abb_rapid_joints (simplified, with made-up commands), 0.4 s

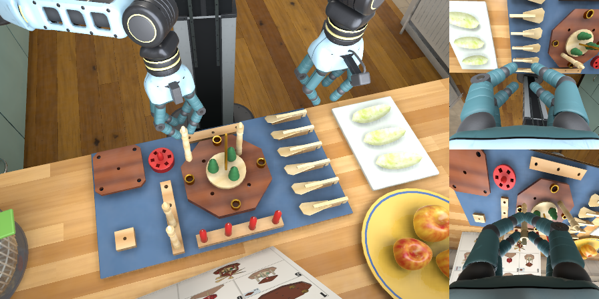R joints 91 32 -86 104 -99 85 140, 494 -63 178, 22 8 -97, -36 93 0, 0, tips 19 -5 130, 19 7 130, -19 13 131, -19 -13 131. L joints 109 51 -98 103 -77 94 -29, 470 211 230, 0 0 -100, 18 -98 1, 20, tips 19 18 131, 19 -18 131, -19 -17 131, -19 18 131. Torso joints 786. Base. Camera 886 -4 738, -51 4 -86, 8 100 0
T_ROB_R: MoveAbsJ [90.9,32.5,-86.0,103.6,-99.0,85.3,140.2], v10, fine, tool0;
T_ROB_R: g_MoveTo 0.0;
T_ROB_R: Set_thumb [18.8,-5.2,130.0];
T_ROB_R: Set_index [18.6,6.5,130.3];
T_ROB_R: Set_middle [-18.6,13.1,130.9];
T_ROB_R: Set_ring [-18.6,-12.8,130.9];
T_ROB_L: MoveAbsJ [109.3,50.9,-98.3,102.7,-76.9,93.5,-28.5], v10, fine, tool0;
T_ROB_L: g_MoveTo 19.7;
T_ROB_L: Set_thumb [18.6,18.0,131.0];
T_ROB_L: Set_index [18.6,-17.9,130.9];
T_ROB_L: Set_middle [-18.6,-17.5,130.9];
T_ROB_L: Set_ring [-18.6,18.0,130.9];
Set_torso [785.7];
Set_base [0.0,0.0,0.0];

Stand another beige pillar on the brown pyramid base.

T_ROB_R: MoveAbsJ [90.0,29.1,-86.4,103.9,-99.6,84.5,140.4], v80, fine, tool0;
T_ROB_R: g_MoveTo 0.5;
T_ROB_R: Set_thumb [18.9,0.2,127.6];
T_ROB_R: Set_index [18.6,-2.9,125.9];
T_ROB_R: Set_middle [-18.6,0.5,126.1];
T_ROB_R: Set_ring [-18.6,-0.2,126.1];
T_ROB_L: g_MoveTo 20.3;
T_ROB_L: Set_thumb [18.6,18.4,131.1];
T_ROB_L: Set_index [18.6,-18.2,131.0];
T_ROB_L: Set_middle [-18.6,-17.8,131.0];
T_ROB_L: Set_ring [-18.6,18.4,131.0];
